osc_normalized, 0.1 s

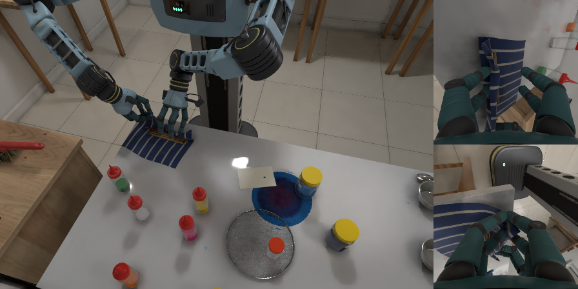R 327 -141 41, -32 34 -88, -94 0 34, 0, tips 19 -4 132, 19 7 133, -19 8 133, -19 -7 133. L 373 -21 48, 64 -6 -77, 76 -8 64, 47, tips 19 32 131, 19 -32 131, -19 -31 131, -19 31 131. Base. Camera 867 312 735, -56 -20 -80, -29 96 -4

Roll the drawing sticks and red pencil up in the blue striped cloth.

[0.000, 0.000, 0.000, 0.000, 0.000, 0.000, 1.00, 0.000, 0.000, 0.000, 0.000, 0.000, 0.000, 0.000, 0.000, 0.000, 0.000, 0.000, 0.000, 0.000, 0.000, 0.000, 0.000, 0.000, 0.000, 0.15, 0.000, 0.000, 0.000, 0.000, 0.000, 0.000, 0.000, 0.000, 0.000, 0.000, 0.000, 0.000, 0.000, 0.000, 0.000]
